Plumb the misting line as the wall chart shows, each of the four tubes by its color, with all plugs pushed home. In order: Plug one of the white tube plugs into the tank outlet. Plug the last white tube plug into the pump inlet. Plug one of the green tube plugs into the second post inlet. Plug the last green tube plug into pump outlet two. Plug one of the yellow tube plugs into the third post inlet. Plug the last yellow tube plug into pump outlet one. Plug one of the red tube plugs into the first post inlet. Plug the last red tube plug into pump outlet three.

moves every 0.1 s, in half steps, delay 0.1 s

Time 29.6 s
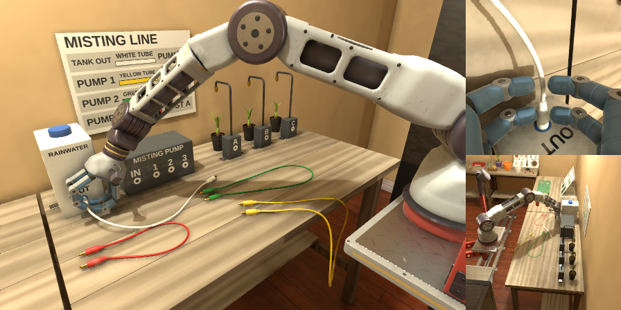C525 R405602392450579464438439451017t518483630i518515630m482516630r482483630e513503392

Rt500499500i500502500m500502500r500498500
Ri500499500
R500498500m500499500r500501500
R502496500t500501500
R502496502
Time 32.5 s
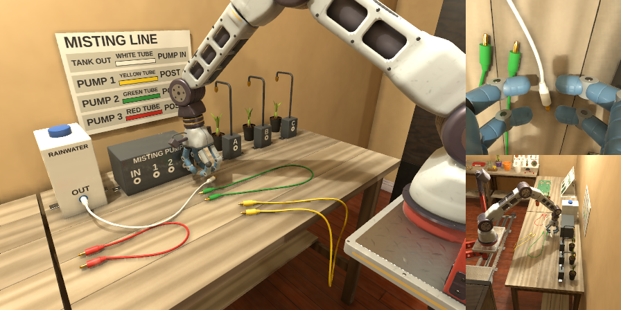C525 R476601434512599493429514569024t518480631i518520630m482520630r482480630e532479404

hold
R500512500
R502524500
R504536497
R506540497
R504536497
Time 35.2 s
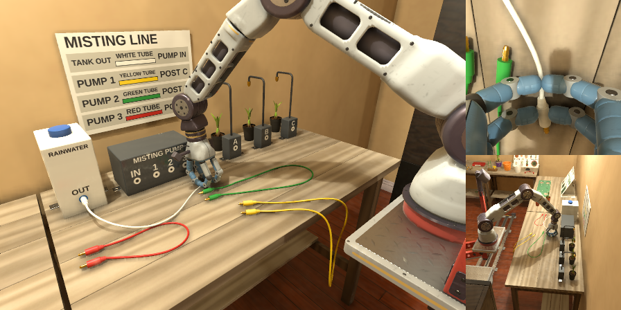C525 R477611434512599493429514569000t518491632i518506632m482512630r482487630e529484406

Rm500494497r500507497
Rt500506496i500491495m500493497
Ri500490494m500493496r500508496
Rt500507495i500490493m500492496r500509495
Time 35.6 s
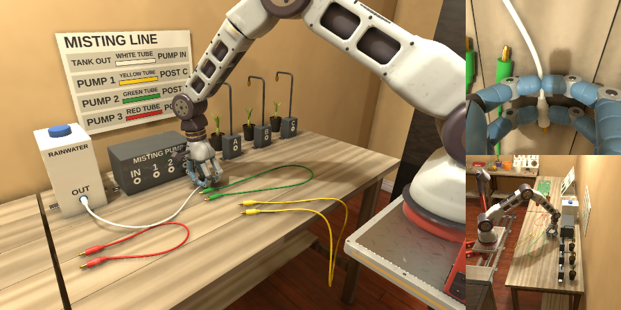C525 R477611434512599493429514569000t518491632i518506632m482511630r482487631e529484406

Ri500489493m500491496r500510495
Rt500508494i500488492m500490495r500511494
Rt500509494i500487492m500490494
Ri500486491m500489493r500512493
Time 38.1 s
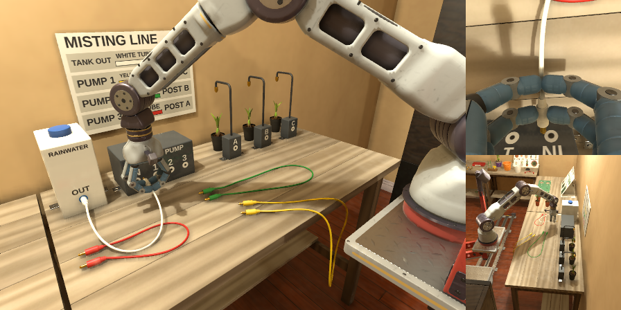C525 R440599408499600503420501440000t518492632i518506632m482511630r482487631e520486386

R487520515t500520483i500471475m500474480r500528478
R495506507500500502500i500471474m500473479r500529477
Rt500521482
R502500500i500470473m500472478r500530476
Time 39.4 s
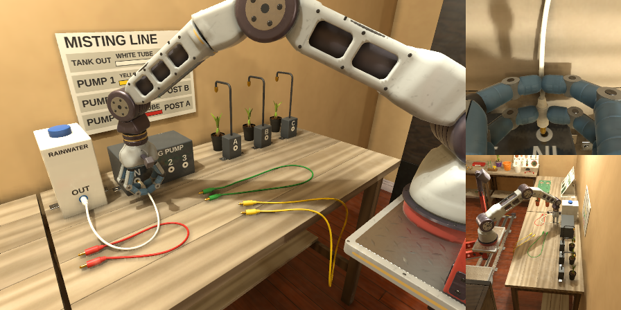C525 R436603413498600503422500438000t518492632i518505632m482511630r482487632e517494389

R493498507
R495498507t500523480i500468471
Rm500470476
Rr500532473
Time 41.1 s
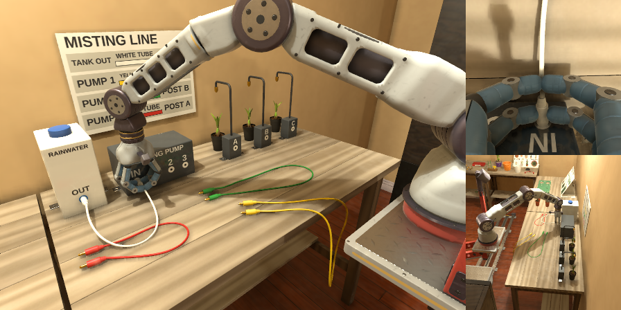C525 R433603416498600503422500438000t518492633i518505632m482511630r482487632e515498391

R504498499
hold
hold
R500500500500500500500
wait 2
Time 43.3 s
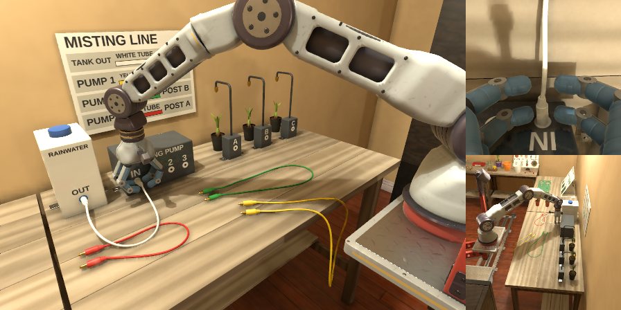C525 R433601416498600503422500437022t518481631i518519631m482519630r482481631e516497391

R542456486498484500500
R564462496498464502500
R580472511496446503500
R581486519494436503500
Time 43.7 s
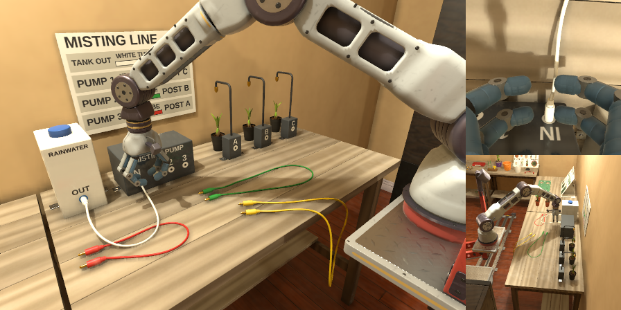C525 R441594414497600502430499429022t518481631i518519631m482519630r482481631e522485389

R580498525492430501500
R580500525492430501500
R580500525494428501500
R580502524494428501500
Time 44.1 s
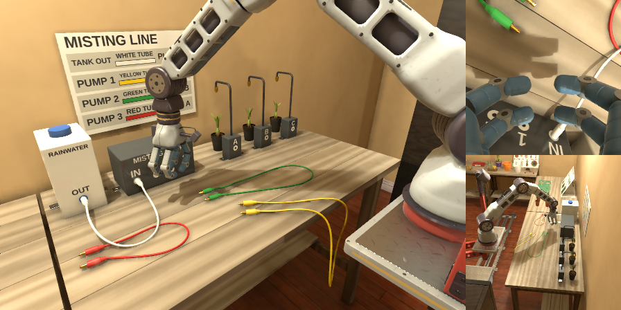C525 R458592418495600495470494405022t518481631i518519631m482519630r482481631e532474393

R580504524494428499500
R580508525491430498500
R574516523493434497500
R563528521493440497500
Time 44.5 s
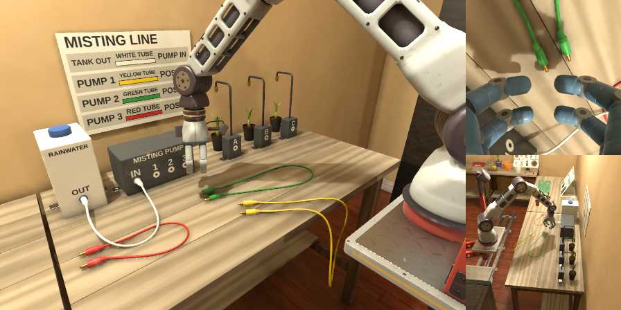C525 R474593423499599489520489403022t518481631i518519631m482519630r482481631e539469398

R539536515496458499500
R520540508498478498500
R504528501
hold
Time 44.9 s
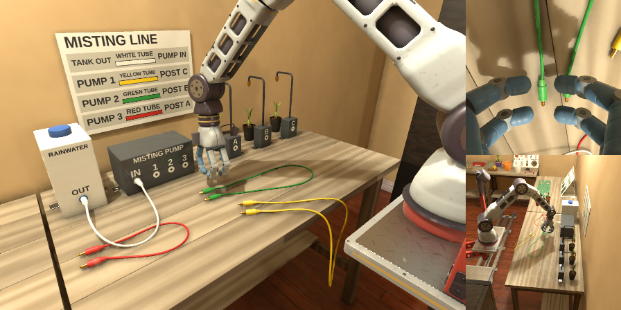C525 R484600426503599486548486414022t518481631i518519631m482519630r482481631e539470402

R500500500502500500500
hold
R500500500
hold
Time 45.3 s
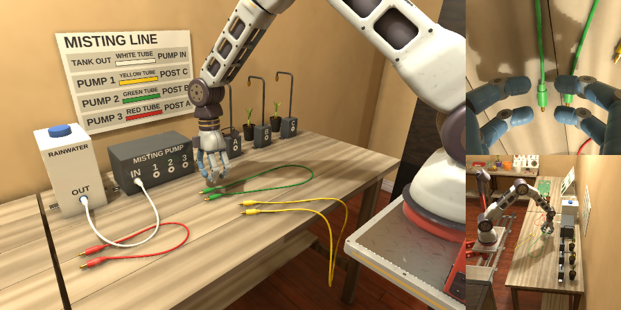C525 R484601426504599486549486414022t518481631i518519631m482519630r482481631e539471402

hold
R498512498
R497526496
R497540496
R497544496
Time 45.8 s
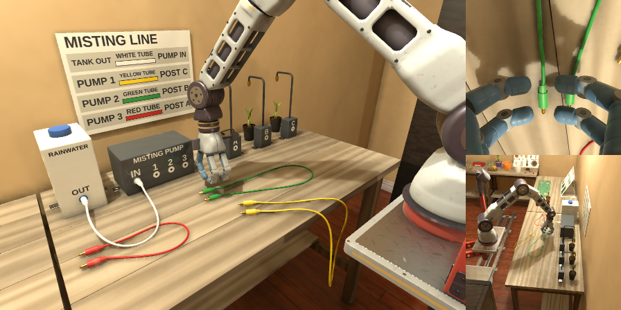C525 R483604426504599487549486414022t518481631i518519631m482519630r482481631e537473403

R499538494
R501526494
hold
R500504500
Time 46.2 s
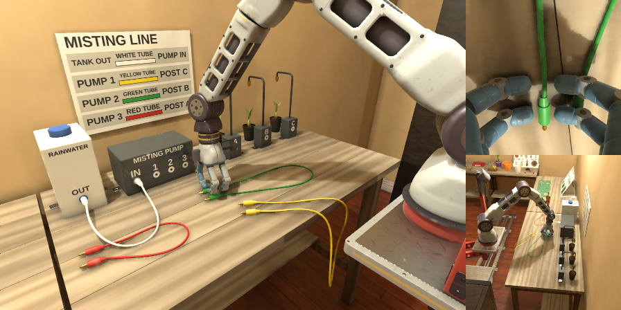C525 R483611424504599486549486414022t518481631i518519631m482519630r482481631e534477404

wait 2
Rt500503500i500496500m500497500r500504500
Rt500504500i500495500m500495500r500505500
Ri500495500r500505500
Rt500503501i500495500m500495501r500505500
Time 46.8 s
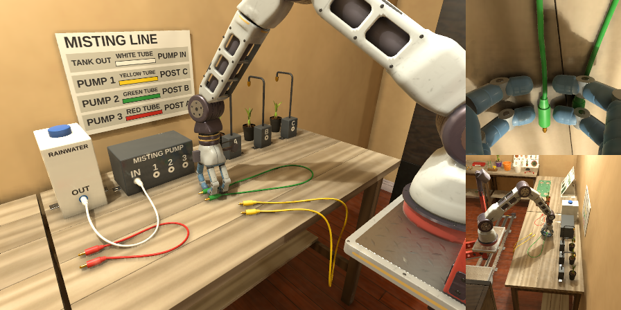C525 R483612425504599487549486414016t518484630i518516631m482517630r482484631e534477404

Rt500503501i500495500m500496501r500505500
Rt500503500i500495500m500495500r500505500
R500502500500498500500t500504500i500495500m500500499r500500499
Rt500504500i500495500r500499499
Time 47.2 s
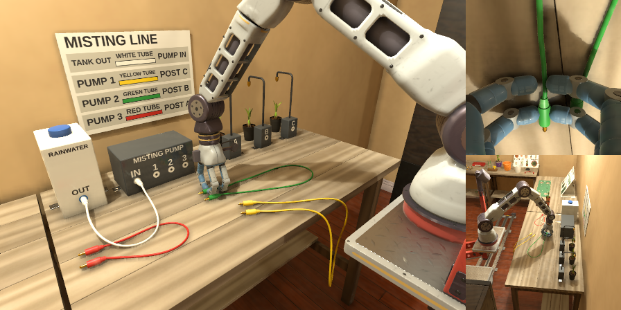C525 R483611424504599486549486414007t518488631i518510631m482513631r482488631e534477404

R500502500500500500500t500504500i500494499m500501499
Rt500504500i500494500
Rt500505499i500494499
Rt500501499i500498499m500499500r500501500
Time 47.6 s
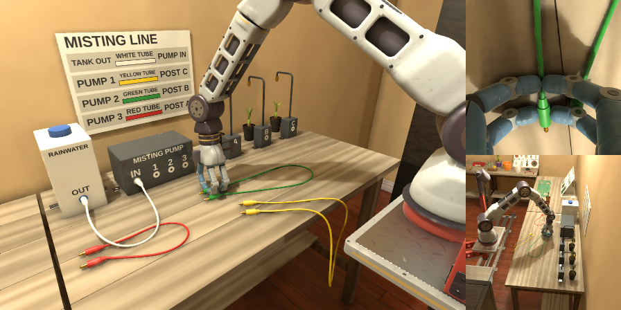C525 R483612424504599486549486414000t518491632i518507632m482514630r482487631e534477404

Rt500509493i500486490m500487493r500514493
Rt500516487i500475479m500476484r500524483
Rt500522482i500469471m500471477r500529476
Rt500521482
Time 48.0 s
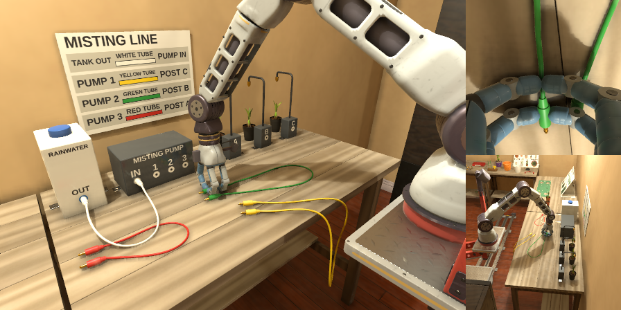C525 R483612425504599486549486414000t518491631i518506631m482512630r482488630e534477404

Ri500470472
Rt500521482r500530476
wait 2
R500498500i500469472
R500494500
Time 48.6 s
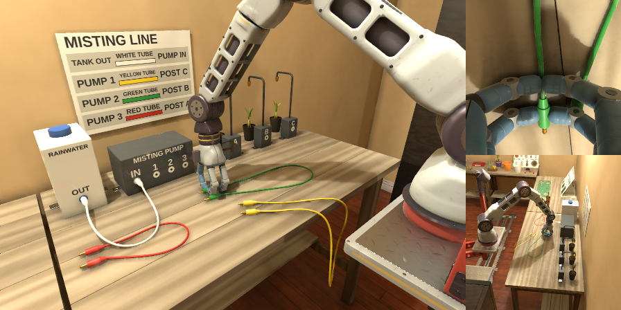C525 R483612424504599486549486414000t518492631i518506631m482512629r482488630e534477404

R500480500m500471477
R503462504500504500500
R514436512502516502500
R530422527502530502500
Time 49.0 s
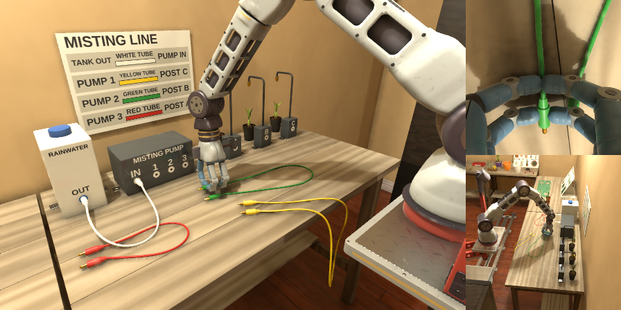C525 R483608425504599486549486414000t518492631i518505631m482512630r482488630e536475403

R554428551504544501500
R575454571504550501500
R589476583504552501500
R594490588504554499500
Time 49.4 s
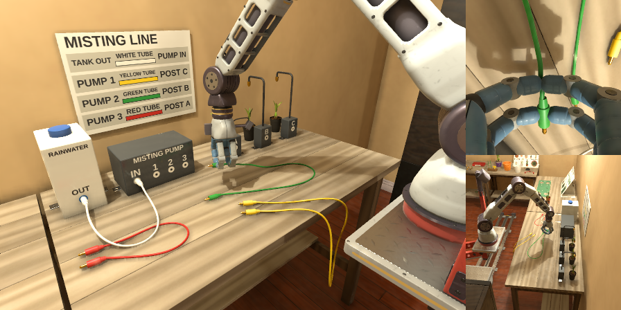C525 R493594434499599489523489403000t518492631i518505631m482512630r482488630e548464404

R594498590506554499500
R592500590506554499500
R592500590506552497500
R595498592506552497500
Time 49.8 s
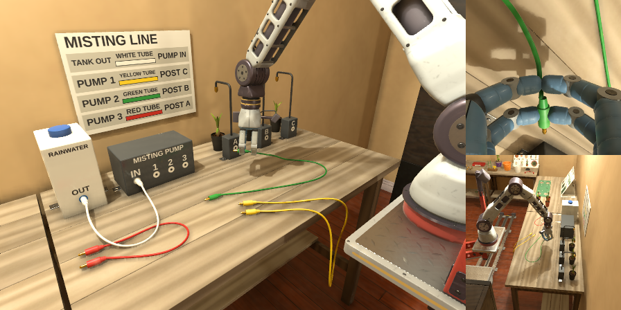C525 R513593452495600493485492401000t518492631i518505631m482512630r482488630e560460412

R594496590506552497500
R592496588506554497500
R588500589506554497500
R581510593505552495500
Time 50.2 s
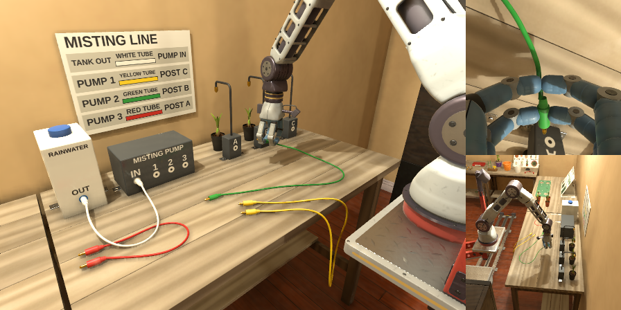C525 R532592471495600498450496414000t518492631i518505631m482512630r482488630e571460420

R552532590505546495500
R521550579503536495500
R496550556504522497500
R488538533
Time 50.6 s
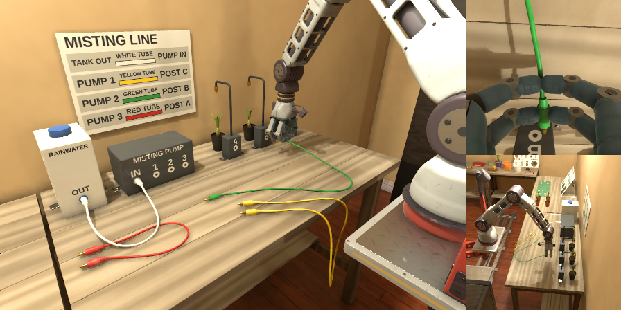C525 R543598489497600502425499434000t518492631i518505631m482512630r482488630e574466431

R488520514502502500500
hold
hold
hold
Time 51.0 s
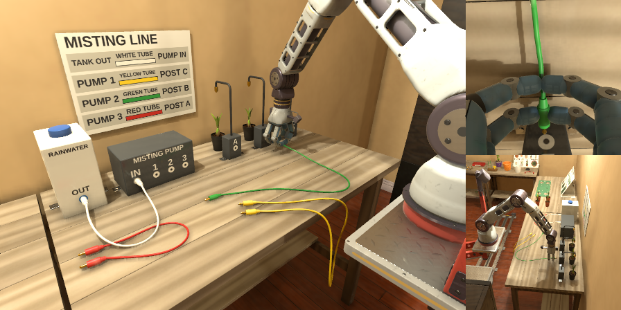C525 R542603494498600503422500438000t518492631i518505631m482512630r482488630e572471435

R491500508
R485500515
R481500518
R486500513
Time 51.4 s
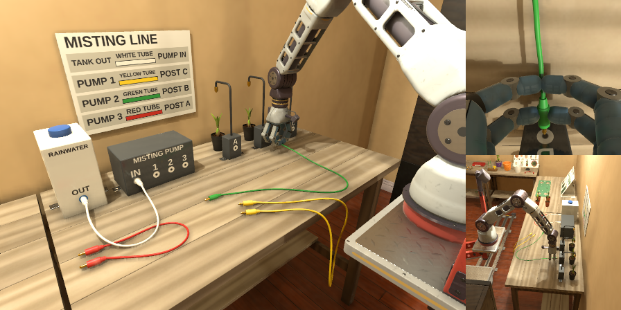C525 R540603495498600503422500438000t518492631i518505631m482512630r482488630e571472435

R488500510
R490498510
hold
R492496510
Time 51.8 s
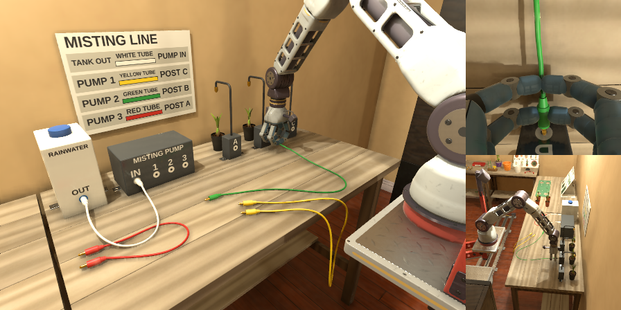C525 R539603497498600502422500438000t518492632i518505631m482511630r482488630e570474436

R492496510
hold
hold
hold
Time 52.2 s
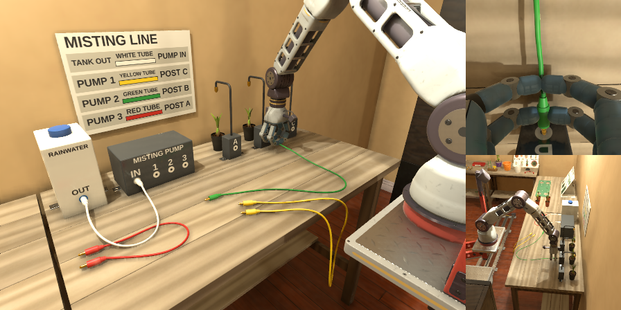C525 R538604497498600502422500438000t518492632i518505631m482511629r482488630e570474436

hold
hold
Rm500472478
hold
hold
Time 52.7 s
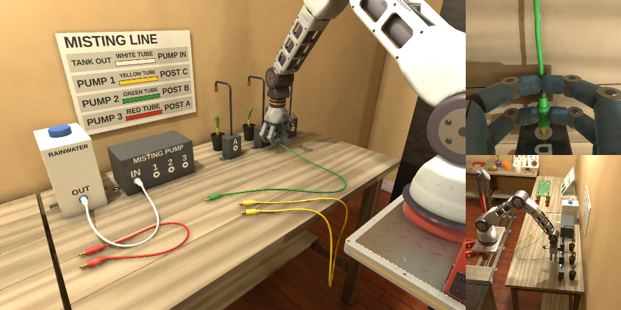C525 R538604497498600502422500438000t518492632i518505631m482511629r482488630e570474436

Rt500522481
hold
hold
R498496502
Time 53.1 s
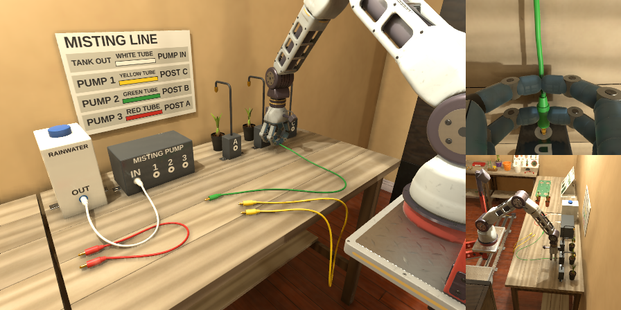C525 R538603497498600502422500438000t518492632i518505631m482511629r482488630e570474436

R505496495
R512498486
R515500481
R510502486
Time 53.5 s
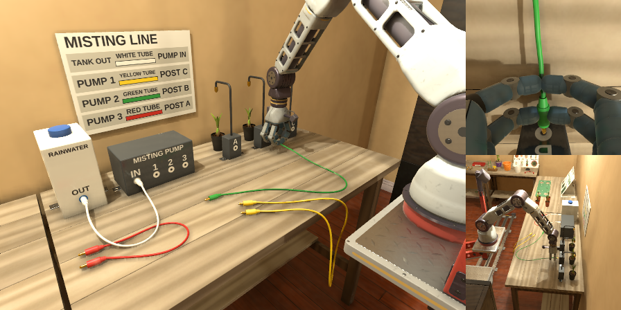C525 R540603495498600503422500438000t518492632i518505631m482511629r482488630e571472435

hold
hold
hold
R497502507
R492502512
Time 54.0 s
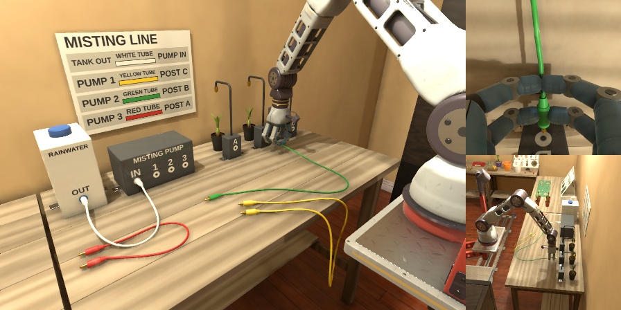C525 R540603494498600503422500438000t518492632i518505631m482511630r482488630e571472435

R488502514
R488502514
R490502512
R492500510m500471477
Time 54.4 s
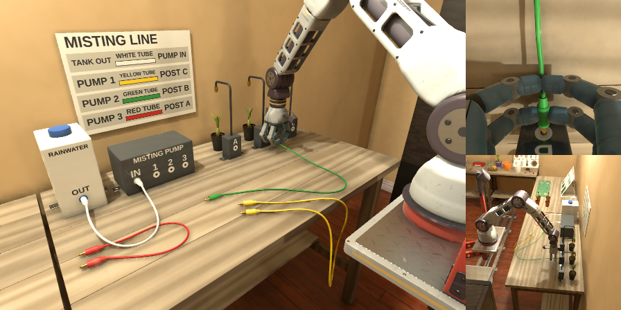C525 R538604497498600503422500438000t518492632i518505631m482511630r482488630e570474436

hold
R497498505
hold
hold
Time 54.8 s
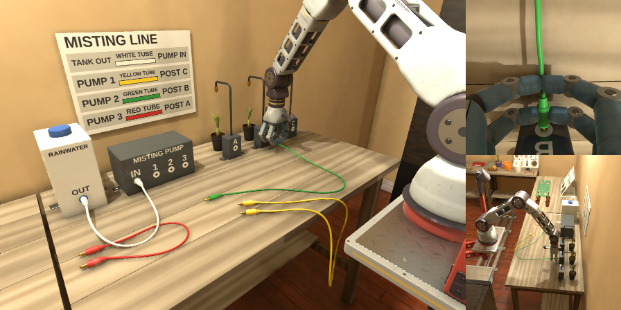C525 R538604498498600503422500438000t518492632i518505631m482511630r482488630e570474437

hold
R493498505
R488498512
R485498515
R485498517
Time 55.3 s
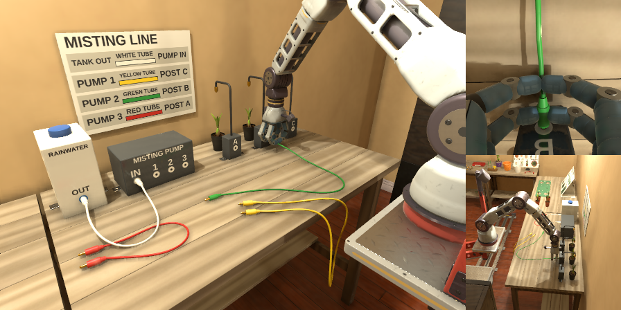C525 R537604499498600502422500438000t518492632i518505631m482511630r482488630e570475437

R488498514
R490498512
R493498507
R498498502
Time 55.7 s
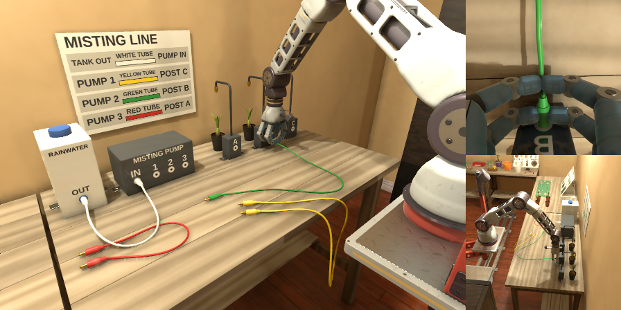C525 R536604499498600502422500438000t518492632i518505631m482511630r482488630e569476438

hold
hold
R500498498
R501498496
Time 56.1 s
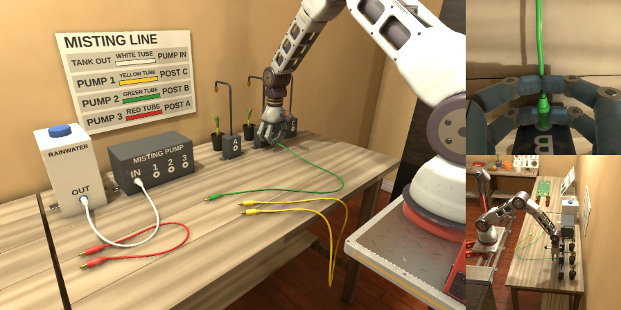C525 R536603499498600503422500438000t518492632i518505631m482511630r482488630e569476437

hold
hold
R500500500
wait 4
Rt500517486i500475479m500476482r500526482
R502498500t500504494i500492492m500491493r500511493
Rt500492498i500510498m500505499r500497499
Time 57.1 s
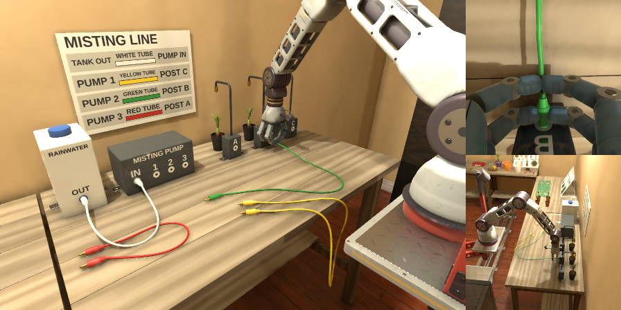C525 R536603499498600503422500438000t518492632i518505631m482511630r482488630e569475437

Rt500490499i500514499m500508500r500493500
Rt500489501i500515501m500508501r500492501
Rt500495501i500508501r500494501
Rm500502500r500498500
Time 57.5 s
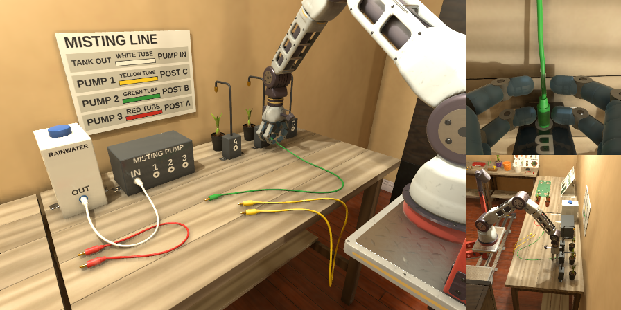C525 R537603499498600503422500438019t518482630i518517630m482517630r482483630e570475437

Rt500501500i500499500
Rm500499500r500501500
R500498498
R500496500
R500492500
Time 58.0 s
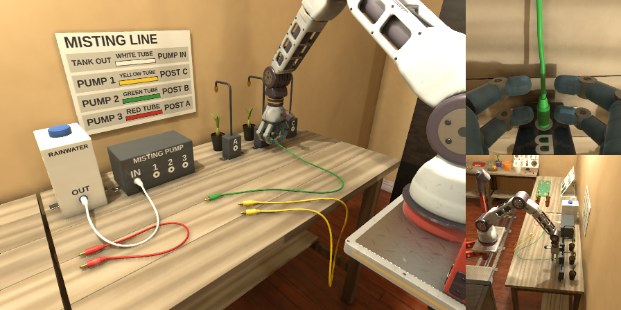C525 R537603499498600503422500438021t518481631i518519630m482519630r482481630e570475437

R506478491
R509460474500498500500
R495454444500486500500
R473460413500470500500
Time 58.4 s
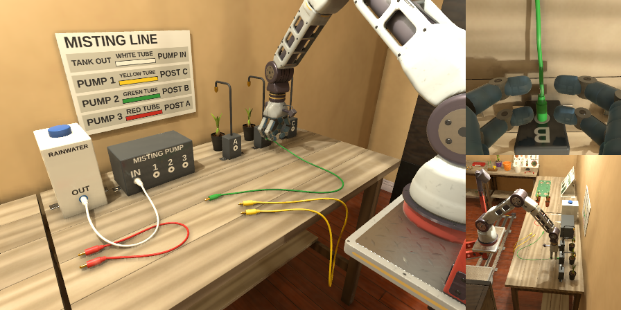C525 R538597496498600503423500437021t518481631i518518630m482518630r482481631e571471434

R451474393500454500500
R436486388498444500500
R428498388498440500500
R425500386500440500500
